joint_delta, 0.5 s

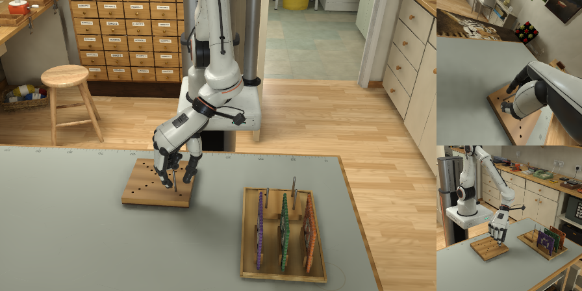R joints -7 10 122 -70 54 96, 580 -71 65, 4 -4 -100, 45 -89 6, 14, tips 21 41 176, 22 92 178, 9 62 106, -14 57 94, -30 55 84. Torso joints 455. Base. Camera 1461 37 772, -83 0 -56, 0 100 1

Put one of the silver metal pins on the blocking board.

R500482486518522457501t500500500i500500500m500500500r500500500l500500500 B500500500
